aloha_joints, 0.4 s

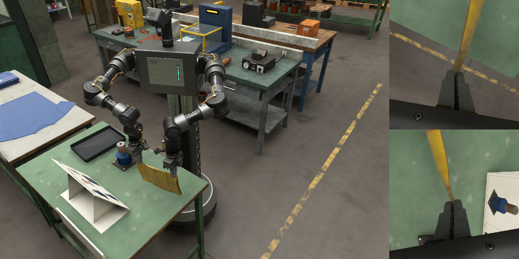R joints 87 7 -106 87 -70 -7 94, 528 -45 250, 9 4 -100, 97 -25 8, 3. L joints 86 20 -105 83 -70 -7 49, 581 166 250, 11 -2 -99, -96 24 -11, 3. Torso joints 945. Base. Camera 1522 565 1289, -77 -23 -60, -25 97 -4
[1.506, 0.343, -1.826, 1.448, -1.228, -0.115, 0.859, 0.02, 1.520, 0.114, -1.859, 1.516, -1.219, -0.115, 1.647, 0.02, 0.945, 0.000, 0.000, 0.000]

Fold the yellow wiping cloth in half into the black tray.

[1.511, 0.349, -1.822, 1.483, -1.238, -0.130, 0.888, 0.03, 1.524, 0.126, -1.853, 1.559, -1.225, -0.131, 1.673, 0.03, 0.945, 0.024, 0.000, -0.002]
